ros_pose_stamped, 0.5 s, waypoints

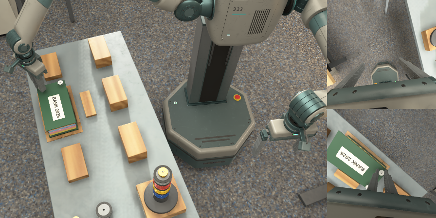R 192 -844 881, 0 0 -100, -70 -71 -1, 19. L 639 -27 1026, 0 0 -100, 0 -100 0, 128. Base. Camera 1058 -482 1986, -54 10 -84, 12 99 4
right_pose: {position: {x: 0.1916, y: -0.8440, z: 0.8807}, orientation: {x: -0.925, y: 0.379, z: -0.001, w: 0.003}}
right_gripper: {position: 0.0186}
left_pose: {position: {x: 0.6389, y: -0.0266, z: 1.0262}, orientation: {x: -1.000, y: 0.000, z: 0.001, w: 0.001}}
left_gripper: {position: 0.1280}
base: {forward: 0.0000, left: 0.0000, turn_left: 0.000}

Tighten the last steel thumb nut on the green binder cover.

right_pose: {position: {x: 0.1916, y: -0.8438, z: 0.8802}, orientation: {x: -0.925, y: 0.379, z: -0.002, w: 0.002}}
right_gripper: {position: 0.0336}
left_pose: {position: {x: 0.6392, y: -0.0267, z: 1.0263}, orientation: {x: -1.000, y: 0.000, z: 0.001, w: 0.001}}
base: {forward: -0.0005, left: -0.0003, turn_left: 0.000}
